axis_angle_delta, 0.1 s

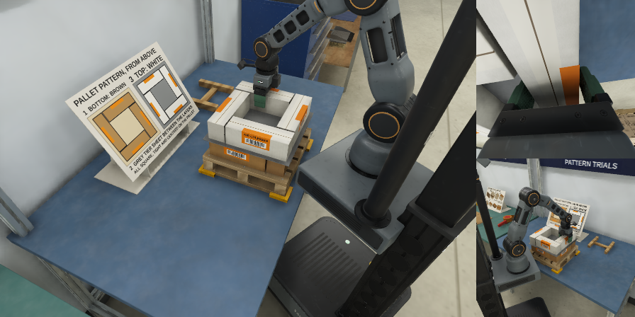R 459 91 192, 0 -1 -100, 46 -89 0, 76. Base. Camera -220 715 791, 57 -43 -70, -60 -80 0

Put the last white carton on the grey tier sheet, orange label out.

position: 0.0 0.0 1.9
base: 0.0 0.0 0.0
